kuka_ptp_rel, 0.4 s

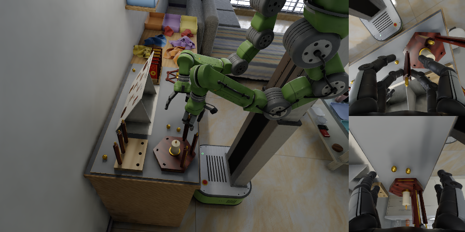R joints -18 -13 27 94 163 120 -16, 406 13 926, 2 43 -90, -100 4 0, 126, tips 19 -74 147, 18 74 147, -18 74 147, -18 -74 147. L joints -4 -48 75 86 121 147 2, 359 177 1005, 0 -1 -100, 53 85 0, 47, tips 18 31 147, 18 -31 146, -18 -13 145, -18 13 145. Torso joints 832. Base. Camera 475 736 1645, -4 -68 -74, -100 -3 8

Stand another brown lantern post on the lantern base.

L: PTP_REL {A1 0.00, A2 0.35, A3 -0.75, A4 0.18, A5 0.40, A6 -0.50, A7 0.39}
L: GRIP(46.6)
